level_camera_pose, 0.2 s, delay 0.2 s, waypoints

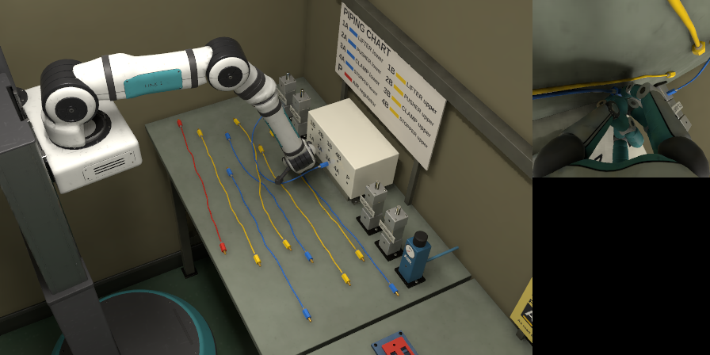R 103 1380 1395, 6 69 72, 6 -72 69, 21, tips 0 31 92, 10 -2 145, -3 -9 125, 7 -13 108, -10 -2 145. Base. Camera 1398, 0 73 68, 100 0 0
R526845599506569572506428569021t500500500i500500500m500500500r500500500l500500500 B500500500

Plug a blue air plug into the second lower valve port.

R518840595506569572506428569028t500497508i490502494m492495487r505497486l510499495
